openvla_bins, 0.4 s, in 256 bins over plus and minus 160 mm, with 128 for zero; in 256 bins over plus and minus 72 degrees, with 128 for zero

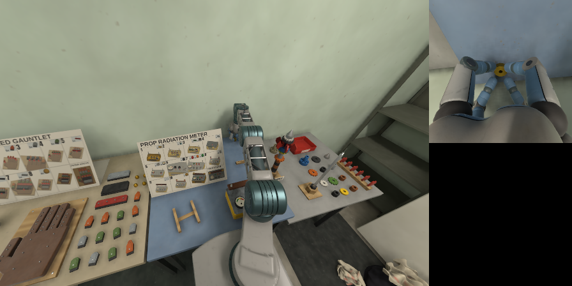R 154 -42 1074, 0 63 77, -78 -48 39, 31, tips 0 -26 157, 24 0 156, 0 24 156, -24 0 156. Base. Camera 725, 0 -74 -68

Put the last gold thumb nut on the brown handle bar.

128 131 131 128 128 128 56 128 128 128 128 128 128 128 128 128 128 128 128 128 128 128
